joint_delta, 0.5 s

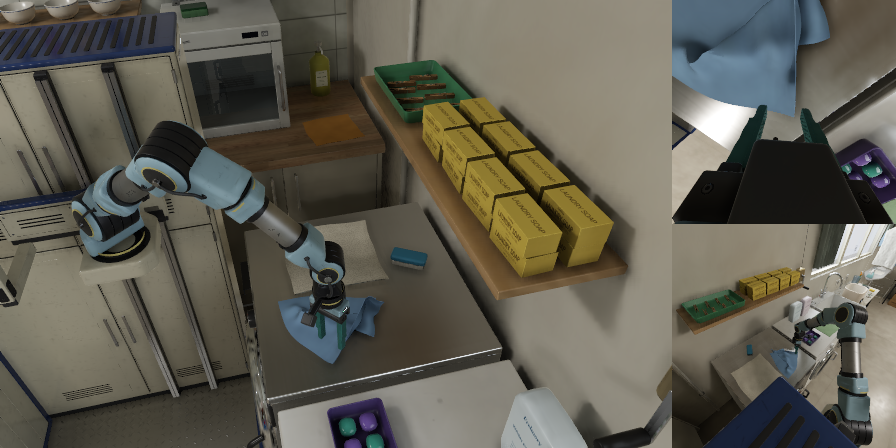R joints 51 47 25 101 -30 39 -51, 618 -427 62, 0 0 -100, 67 -74 0, 45. Torso joints 743. Camera 498 -1153 1023, 15 75 -64, 97 -22 -4

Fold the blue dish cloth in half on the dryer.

R517511512490505517467503
